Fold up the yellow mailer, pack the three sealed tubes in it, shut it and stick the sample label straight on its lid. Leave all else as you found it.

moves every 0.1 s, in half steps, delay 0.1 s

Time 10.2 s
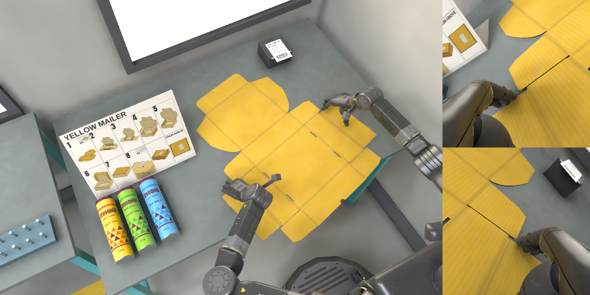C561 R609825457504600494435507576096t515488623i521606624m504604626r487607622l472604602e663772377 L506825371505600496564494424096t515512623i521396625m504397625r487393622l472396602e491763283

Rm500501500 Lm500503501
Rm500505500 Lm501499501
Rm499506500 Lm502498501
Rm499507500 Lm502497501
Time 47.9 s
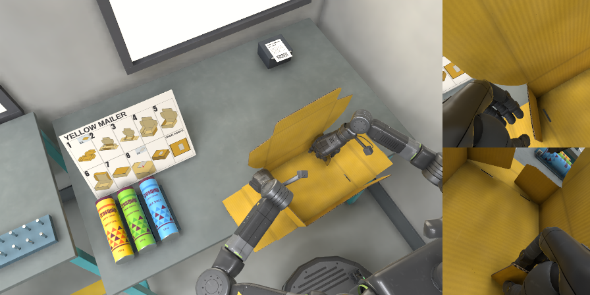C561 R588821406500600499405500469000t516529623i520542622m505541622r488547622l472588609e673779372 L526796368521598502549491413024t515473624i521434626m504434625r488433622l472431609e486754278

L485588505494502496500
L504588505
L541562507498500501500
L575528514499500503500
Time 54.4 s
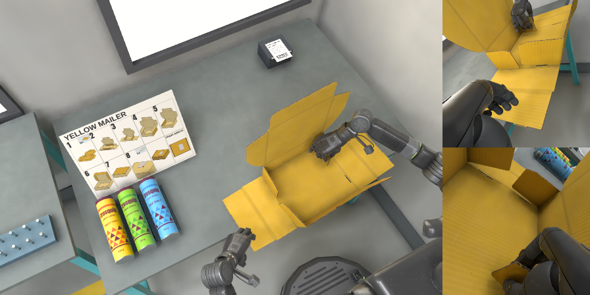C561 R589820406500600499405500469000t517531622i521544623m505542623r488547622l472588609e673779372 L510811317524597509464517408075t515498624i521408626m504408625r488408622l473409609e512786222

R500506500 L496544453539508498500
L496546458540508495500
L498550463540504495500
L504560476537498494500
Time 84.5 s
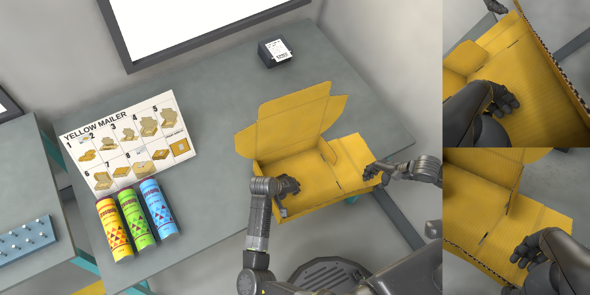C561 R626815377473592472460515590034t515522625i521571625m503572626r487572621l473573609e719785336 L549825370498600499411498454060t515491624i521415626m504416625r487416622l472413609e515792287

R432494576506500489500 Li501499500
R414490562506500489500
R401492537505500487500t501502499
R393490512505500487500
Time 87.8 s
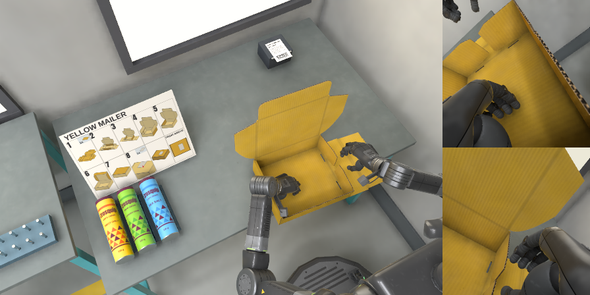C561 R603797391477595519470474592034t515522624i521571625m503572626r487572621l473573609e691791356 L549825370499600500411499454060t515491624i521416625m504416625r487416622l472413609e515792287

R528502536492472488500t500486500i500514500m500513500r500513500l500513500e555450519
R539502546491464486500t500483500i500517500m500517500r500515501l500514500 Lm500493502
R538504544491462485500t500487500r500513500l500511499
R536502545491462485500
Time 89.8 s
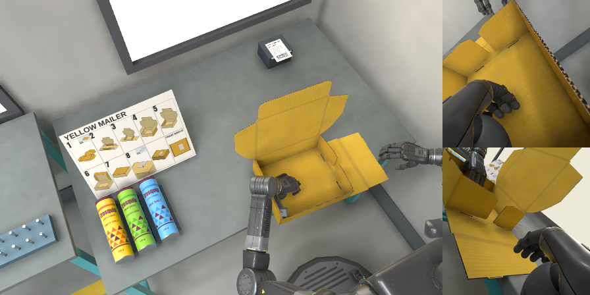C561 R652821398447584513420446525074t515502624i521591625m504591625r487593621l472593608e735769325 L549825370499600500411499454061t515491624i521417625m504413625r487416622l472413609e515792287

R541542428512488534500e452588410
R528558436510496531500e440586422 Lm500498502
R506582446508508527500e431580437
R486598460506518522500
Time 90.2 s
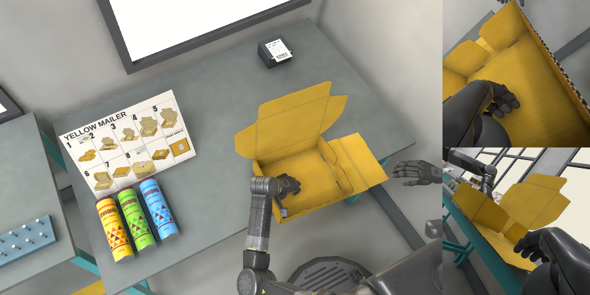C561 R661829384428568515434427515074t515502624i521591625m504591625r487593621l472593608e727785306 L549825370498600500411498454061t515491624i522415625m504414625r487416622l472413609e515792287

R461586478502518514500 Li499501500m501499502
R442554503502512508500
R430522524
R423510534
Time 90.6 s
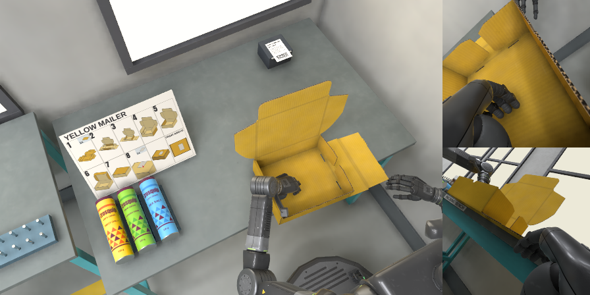C561 R653845380423558526445419519074t515502624i521591625m504591625r487593621l472593608e711799301 L549825370498600500411499454061t515491624i521416625m504414625r487416622l472413609e515792287

R445500528 Lm500500502
hold
R495500503m500501500
hold
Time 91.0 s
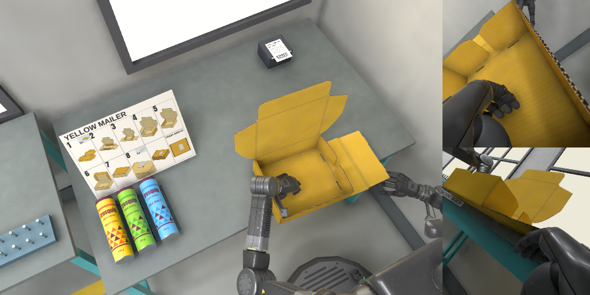C561 R645846385423559526445419519074t515502624i521591625m504591625r487593621l472593608e708802303 L549825370498600500411499454061t515491624i521416625m504414625r487416622l472413609e515792287

Lm501500502
R498498501
R498496501
R498468501498502496500e524484491 Lm501501502
R496432500497500495500e546468485
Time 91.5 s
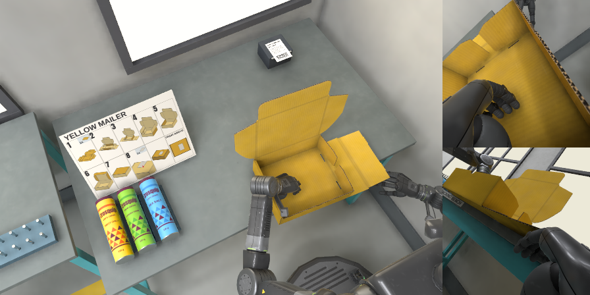C561 R645844385424559526444419520074t515502624i521591625m504592625r487593621l472593608e709801303 L549825370499600500411499454060t515491624i521416625m504415625r487416622l472413609e515792287

R491406500496496491500e560454492
R486400502496492486500m499500501e563448508
R476402505495488485500e564444532 Lm500501501
R464406508496484486500m499501500e556444553
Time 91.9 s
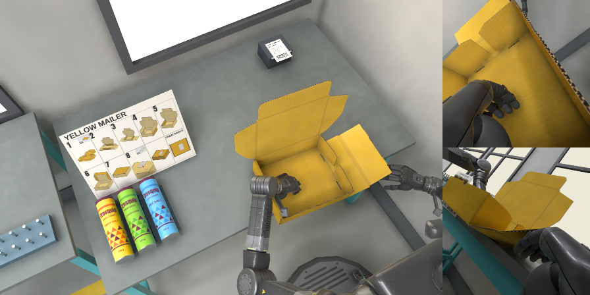C561 R643828384427565522438424520074t515502624i521591625m504591626r487593621l472593608e718794302 L549825370498600500411499454060t515491624i521416625m504415626r487416622l472413609e515792287

R454414510497478488500e545446574
R449418513499476487500
R441426521498472486500m501502500
R433430531499468483500
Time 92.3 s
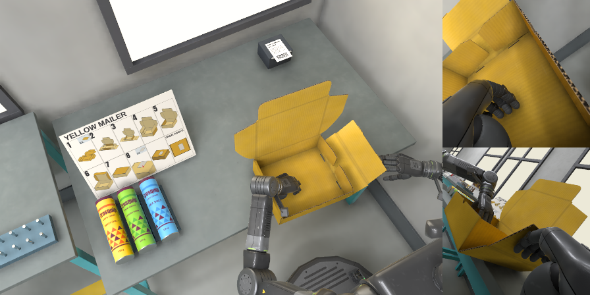C561 R635812386431572510429431511074t515502624i521591625m503592625r487593621l472593608e728783316 L549825370498600500411499454060t515491624i521416625m504415625r487416622l472413609e515792287

R426440536499466483500i500502500
R423450534500466485500 Lm501501501
R415458531500464487500i499502500
R411464531502464490500i499503500m500499500
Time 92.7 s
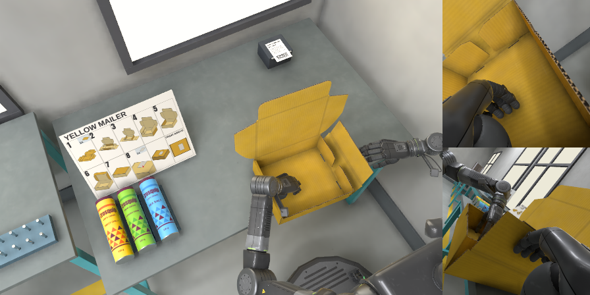C561 R618801392441580492420440491074t515502624i521590626m504593626r487593621l472593608e720777346 L549825370498600500411498454060t515491624i521416625m504415625r487416622l472413609e515792287

R410476529503464492500
R412490525503464492500 Li500500501
R420514508504474494500i500503499
R424536489 Lm500502502
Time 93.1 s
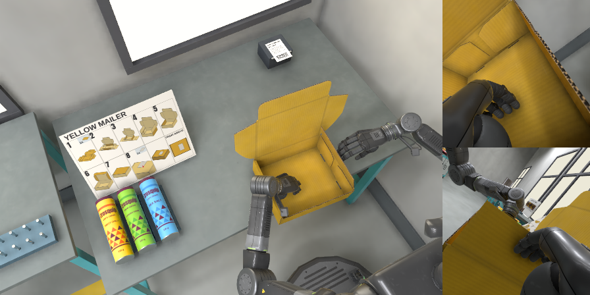C561 R604798396448583480421444473074t515502624i521591626m504592626r487593621l472593608e704780359 L549825370499600500411499454060t515491624i521416625m504415625r487416622l472413609e515792287

R436552477
R449558480501502497500m499502500
R461552487504502489500i500499500e478510501 Li501500500
R472544491507502481500i500498500m499503500e485496511
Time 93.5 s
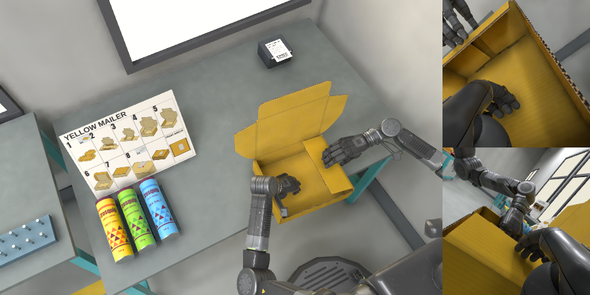C561 R592808393450584479421446471076t515502624i521594625m504591625r487593621l472593608e693785361 L549825370499600500411499454060t515491624i521416626m504415626r487416622l472413609e515792287

R484526499508502483500 Li501499500m500502501
Ri500499501
Ri500499501m500499501
hold
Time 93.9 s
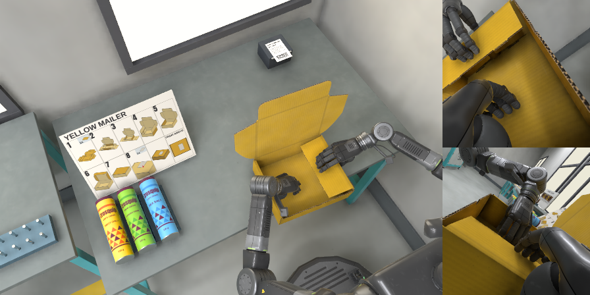C561 R590812392457589483417454469077t515502624i521593625m503594625r487593621l472593608e690784363 L549825370499600500411499454060t515491624i521416626m504415626r487416622l472413609e515792287

Rm501498501 Li500499499
Rt500503500m501499500r500496500l500497501
Rt500508500i500497500m500498499
R499504498502498495500r500496500
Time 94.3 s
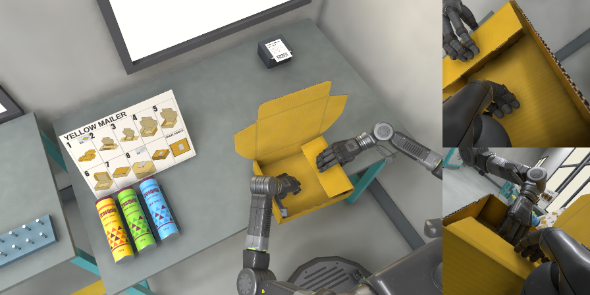C561 R590813392457589483417454469075t515502624i521593626m504593626r487591621l472592608e691784363 L549825370499600500411499454060t515491624i521415625m504415625r487416622l472413609e515792287

R499512498505496487500i500496500m500497500r500497500l500498501 Li500501501m500502501
R502520499508496479500t500507500i500494500m500496500r500497500l500497501
R502524499509496476500i500493500m500495500r500497500
R504526498509494476500t500505500i500493500m500495500l500497500
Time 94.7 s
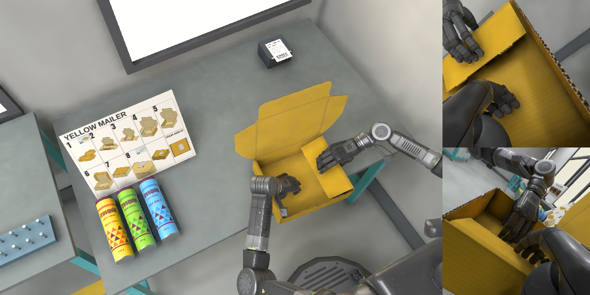C561 R591816393468594486413465466065t515509624i521589625m504590625r487587621l472588610e689782365 L549825370499600500411499454060t515491624i521415626m504415625r487416622l472413609e515792287

R504520498507492481500t500505500i500493500m501495500l500496500
R507516501507492486500t500506500r500499500
R509514500505492487500t500505500i501495500m500496500r500499500l500497500
R509514500506492489500t500505500i501494500m500496500l500497500
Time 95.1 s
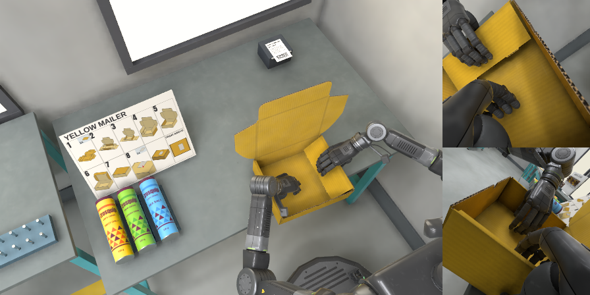C561 R592819393477597489412475461056t515515624i520586625m504586625r487585621l472584610e688781367 L549825370499600500411499454061t515491624i521415626m504415625r487416622l472413609e515792287

R507510501503494492500m500496500r500499500l500496500
R508508503502496495500t500504499i500494500m500496500 Li499502499
R509506505503496496500t500504499i500494500m500496500r500499500l500497500
R511506504503496496500t500504499i500493500m500496500l500497500
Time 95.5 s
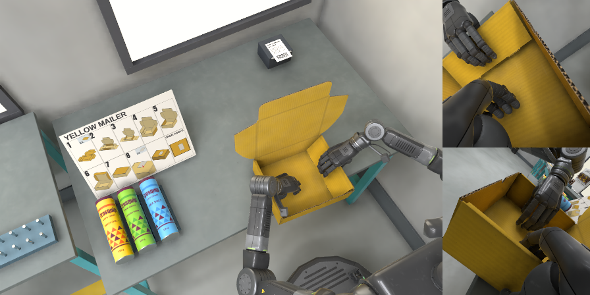C561 R594821393482598490412480457048t515519624i521583625m504582625r487584621l472580610e687780368 L549825370499600500411499454060t515491624i521416625m504415625r487416622l472413609e515792287

R511506504503496496500t500504500i500493500m500496500r500499500
R508504503t500505500i500492500m500496500r500499500l500498500 Li501499501
Rt500506499i500492499m500496499r500498500l500498500
R503500501t500507499i500491499m500495499l500497500
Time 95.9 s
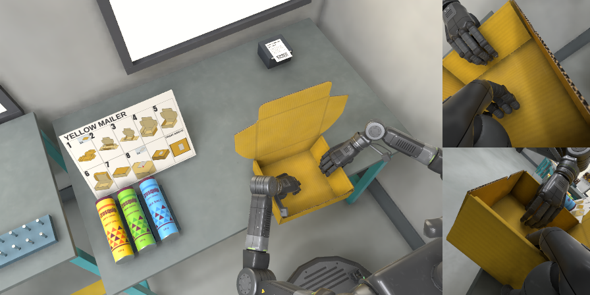C561 R596822394484598491413482455037t516525623i521578625m504578625r487583621l472577610e687779368 L549825370499600500411499454060t515491624i521417625m504415625r487416622l472413609e515792287

Rt500507499i500491499m500495500r500498500l500496500
Rt500507499i500491499m500495500r500498500 Li500499500
Rt501507499i500490499m500495500r500498500l500497500 Lm499503501
Rt501507498i500489499m500494499r500498500l500497500
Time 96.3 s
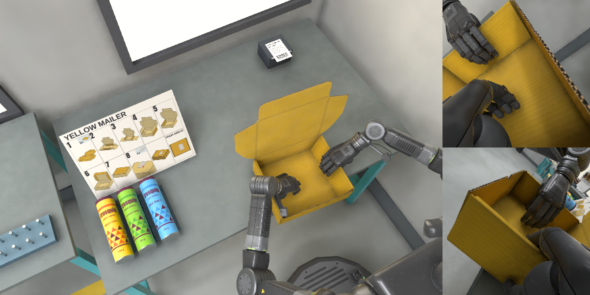C561 R596822394484598491413482455027t516533622i521575625m504574625r487581621l472573610e687779368 L549825370499600500411499454060t515491624i521416625m504415625r487416622l472413609e515792287

Rt499499502i500495500m500496500r500496500l500496500 Li501499500
Rt501515498i502494501m499493501r499492501l500488499 Lm500504500
Rt502519495i502486497m500487495r499487497l501488498
R501500502t502519495r499487497l501488498 Li501499500
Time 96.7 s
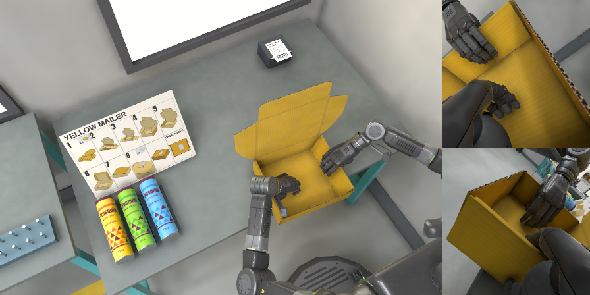C561 R596822394484598491413482455024t516534624i522575626m503573626r487575622l471566610e687779368 L549825370499600500411499454060t515491624i521416625m504415625r487416622l472413609e515792287

R501502502499500498500r500487496l502488497 Lm500504501
Rt502519494m501490496r501488495l502488497
Ri500490498m501492497r501488495l502489497 Lm500505501
Rt501521493m500493498r501488495l502489497 Li500499500
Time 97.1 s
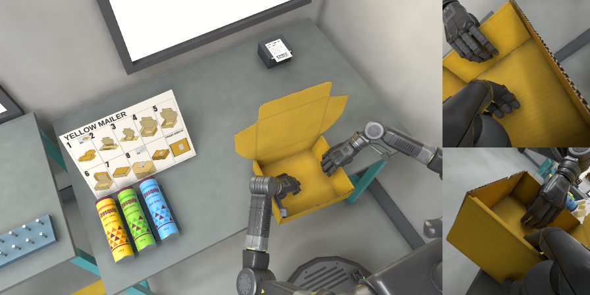C561 R596822394485598491413483454021t517533625i523571625m504568624r486565619l471561609e686779369 L549825370499600500411499454061t515491624i521416625m504414625r487416622l472413609e515792287

Ri499491498m500494498r502488495
hold
hold
Lm500506501
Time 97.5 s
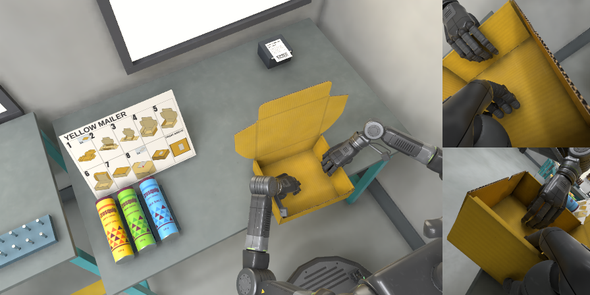C561 R596822394486599491413483453019t516534625i523568625m504566623r487562618l471559609e686779369 L549825370499600500411499454060t515491624i521416625m504415625r487416622l472413609e515792287

hold
hold
Rt498506499i498495500m500494501r501494501l502495499 Li500499501
Rt501523492i499494500m501490497r501488494l505491496
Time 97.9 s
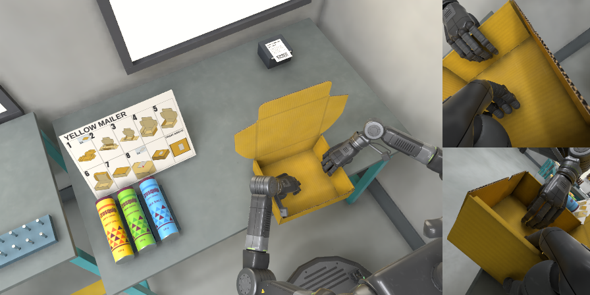C561 R596822394486599491413483453018t516533625i523568625m504566624r487562618l471559609e686779369 L549825370499600500411499454060t515491624i521416625m504415625r487416622l472413609e515792287

hold
R504504503i500494500
Rr502490495
Rl503492497 Lm500506500
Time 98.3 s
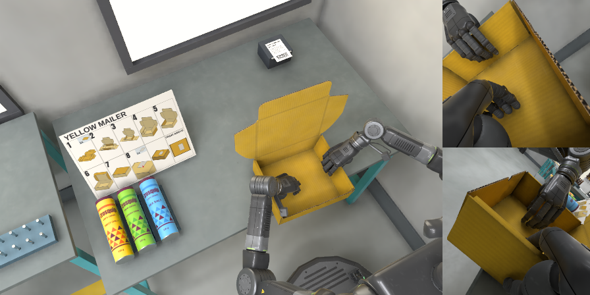C561 R596822394486599490413483453015t516534625i522566626m504563623r486560617l473557608e686779369 L549825370499600500411499454060t515491624i521416626m504415626r487416622l472413609e515792287

Rl503491497 Li500498499
hold
hold
hold
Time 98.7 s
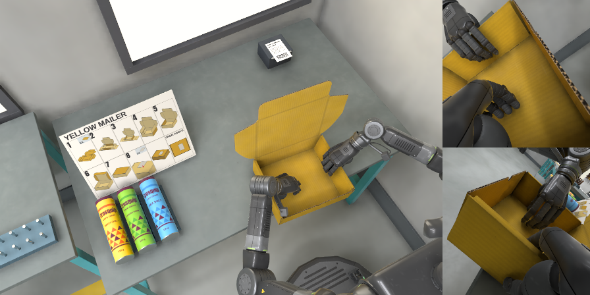C561 R596822394486599490413483453015t516534625i522566626m504563623r487560617l473557608e686779369 L549825370499600500411499454060t515491624i521415625m504416625r487416622l472413609e515792287

hold
Rt500512497i500498500m500497499r501495498l502496499
Rt500499500i500501500m500500501r500501500l500501500
Rm500501500
Rt500498500i500502500m500502500r500501500l500501500 Li500500501
